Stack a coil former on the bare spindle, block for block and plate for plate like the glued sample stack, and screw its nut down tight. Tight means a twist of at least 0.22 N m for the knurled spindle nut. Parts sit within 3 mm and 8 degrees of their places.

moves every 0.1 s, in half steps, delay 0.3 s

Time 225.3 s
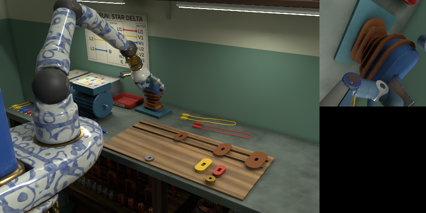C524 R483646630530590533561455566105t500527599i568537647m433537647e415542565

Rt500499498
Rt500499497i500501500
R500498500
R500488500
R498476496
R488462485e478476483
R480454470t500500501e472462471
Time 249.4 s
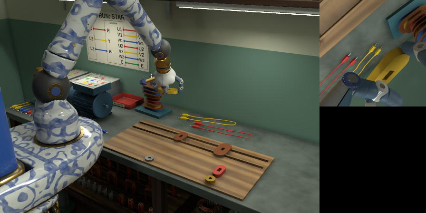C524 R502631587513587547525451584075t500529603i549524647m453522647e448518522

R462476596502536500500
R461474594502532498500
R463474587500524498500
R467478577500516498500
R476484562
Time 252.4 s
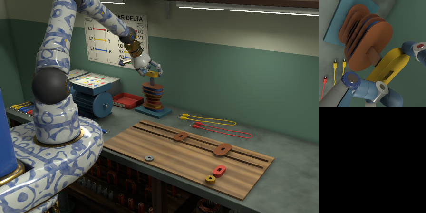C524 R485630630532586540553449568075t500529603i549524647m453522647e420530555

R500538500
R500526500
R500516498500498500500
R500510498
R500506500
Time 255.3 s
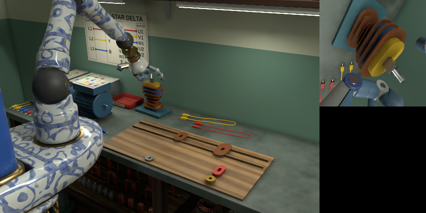C524 R483632622534586537557450565100t500528601i563536646m436537646e417527551

R554522429497538504500
R552522431497536504500e503520522
R554522431496538502500
R554522433498538502500
R556522432499538504500t500501501
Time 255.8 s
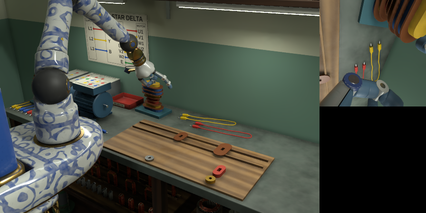C524 R493634604541588525575453546100t500527598i563536646m436537646e417527552

R556522430499538504500
R554522431498536502500t500501501
R554522433498536502500t500500501
R554522433501538504500t500500502
R556522432501538504500t500500501
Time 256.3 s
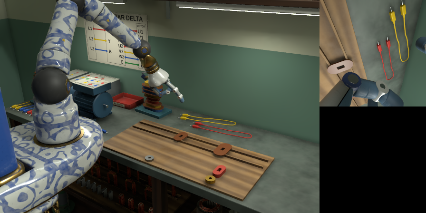C524 R509641583543590507589456515100t500528599i563536646m436537646e423534558

R554522431501536504500t500500498
R554522431501536504500t500499497
R556520432501536504500
R556520434500536502500e550546510
R554522433502536502500e553546505
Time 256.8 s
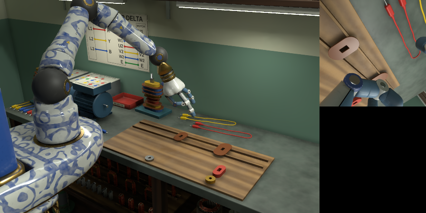C524 R524647564539592493590460484100t500528599i563536646m436537646e435543562

R556524430502536502500
R558528430502534502500
R552532435502528502500t500501501
R543536444502518502500
R529538460500510500500t500501502
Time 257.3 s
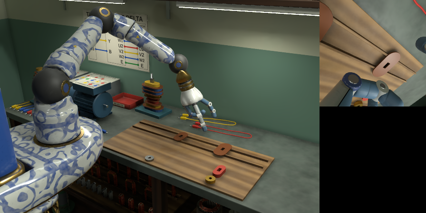C524 R539654546532593482581463455100t500527598i563536646m436537646e450555562

R519538475
R509532491t500500502
R501522496
Rt500499498
R500502502502500500500
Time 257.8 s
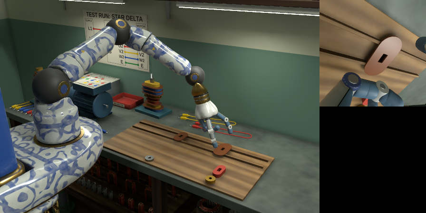C524 R547664535528593479575464444101t500528600i563536646m436537646e461563559

R500500502
Rt500500499
hold
R500506502498502500500
R500516502
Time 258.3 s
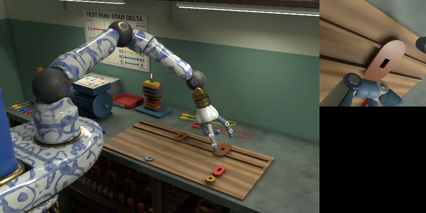C524 R548666535529594479575465444100t500527598i563536646m436537646e461564558

R502526504t500500501
R502530502498502498500
R500526500t500500502
R498518500500500500500t500501502
R500508500t500501502
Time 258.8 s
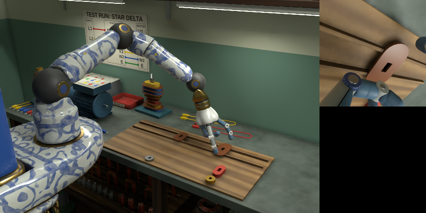C524 R548670535528593478574464444100t500527598i563536646m436537646e462568559

hold
Rt500499498
Rt500499497
Ri492496501m508495501
Ri488493502m512493502
Ri489493501m512493501
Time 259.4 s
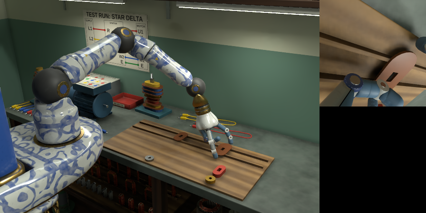C524 R548673535528593477574464444100t500527599i563536646m436537646e463570559

Ri491495500m510495500
Rt500500501i490495500m511495500
Ri489496500m514495500
Rm517495500
Rt500500501m518496500
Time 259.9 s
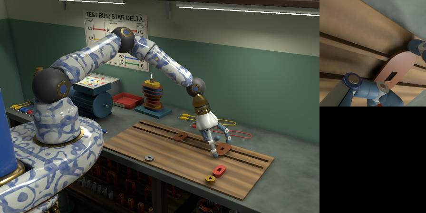C524 R548673535528593477574464444086t500527598i555530647m445530647e463570559

Rt500501502i489498500
Ri488498500m515497500
hold
hold
hold
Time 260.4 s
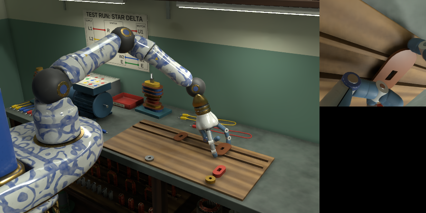C524 R548673535528593477574464444084t500528600i557529646m448528647e463570559

R500490500
R500476500
R497456504500498500500e482476504
R491440511500494500500e471464508
R479424529500486500500
R469418544500478500500
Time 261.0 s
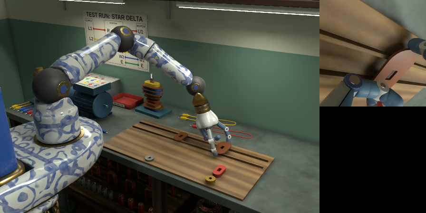C524 R548670535528593478574464444085t500528601i557529646m448528647e461567560

R459426556498470500500
R455438562498464500500
R454446568500460498500
R450452571500460500500
R449456573498462500500
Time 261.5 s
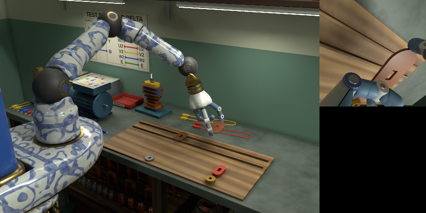C524 R540650546533593483583463459085t500528601i557529646m448528647e447550560

R449460573500462500500
R449464575500462500500
R449466575500462500500
R447468577500462498500e456474489
R447470577500462498500e460476489
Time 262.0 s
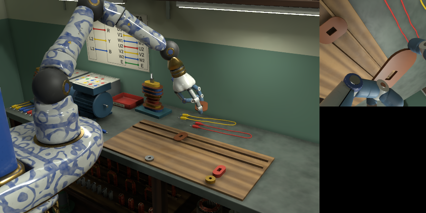C524 R527638565538592496592462492085t500528601i557529646m448528647e433537557

R445472577500460500500e468476486
R447474577502460500500e474478485
R447474579502462500500e478482485
R447474579502462500500e482484486
R447478579500460500500
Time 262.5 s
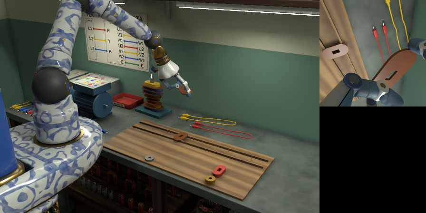C524 R513630586538592510588461525085t500528601i557529646m448528647e423530554

R446478579502460500500
R446478579502462500500
R446478579502464500500
R449480575502470500500
R454480570502478500500
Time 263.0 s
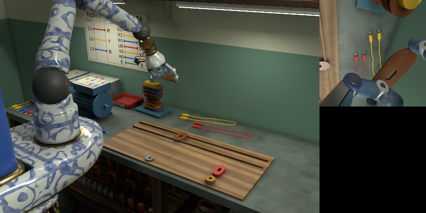C524 R498624608533591523574460554085t500528601i557529646m448528647e419527551

R461482559502488500500
R468488548500494500500
R478492531
R486494520
R493496509
